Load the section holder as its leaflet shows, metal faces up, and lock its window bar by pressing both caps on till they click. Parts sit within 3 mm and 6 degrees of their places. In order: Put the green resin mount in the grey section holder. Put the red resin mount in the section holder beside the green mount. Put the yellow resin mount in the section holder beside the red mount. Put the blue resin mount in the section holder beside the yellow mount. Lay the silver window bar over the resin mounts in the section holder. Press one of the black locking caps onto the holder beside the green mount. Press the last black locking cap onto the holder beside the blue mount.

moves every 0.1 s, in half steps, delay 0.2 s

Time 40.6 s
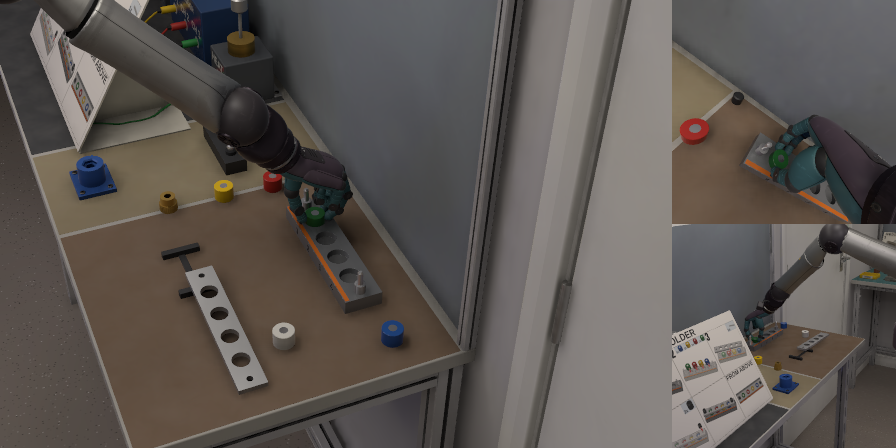C540 R495747553500600501592500538024t515526625i525564626m506565625r490543556l478542551e402640536

R496448499t500488499i499515499m500514500r500499504l500499503
R484420516t500491499i499511499m500511500
R470410538t500495500m500507500r500499507l501498506
R449426571i500501500l500499503
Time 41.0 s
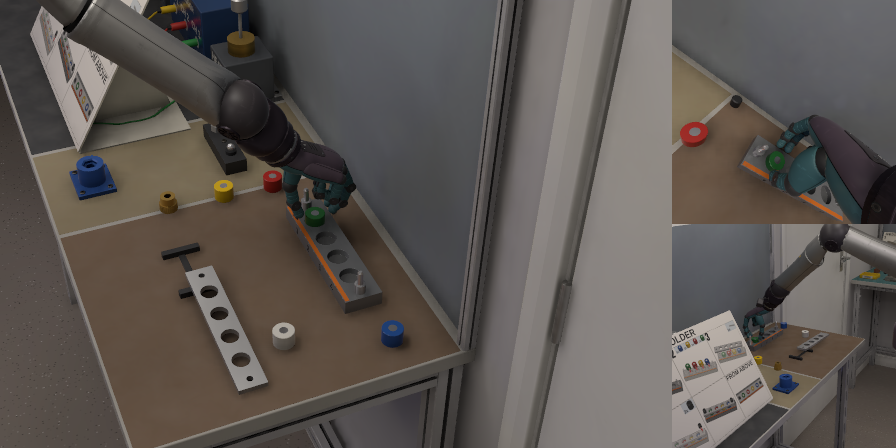C540 R495742553500600501592500538042t515518624i524574626m506574625r490541558l478541552e401638537

R434458597t500501500r500499504
R423486615r500500502l500500502
R423506615r500500502e425520563
R440526591500498500500r500500502
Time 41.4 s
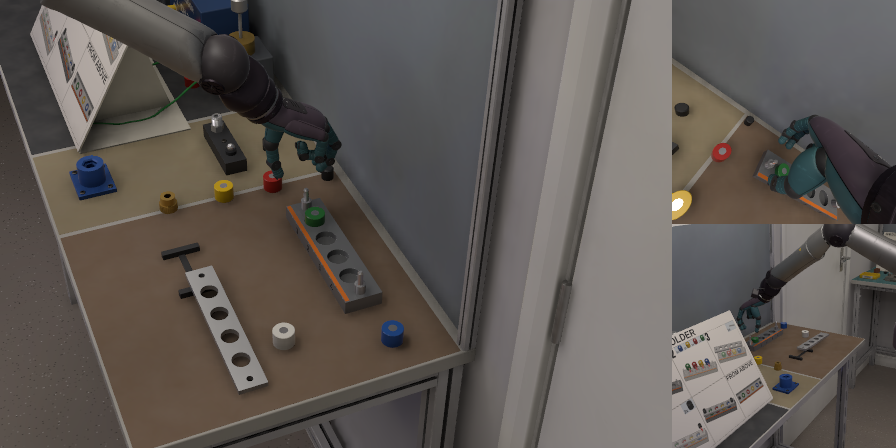C540 R487732564500600501592500538048t515515624i524578625m506578625r490540564l478540556e390632543

R462542561l501500502
R481540529
hold
R495508502
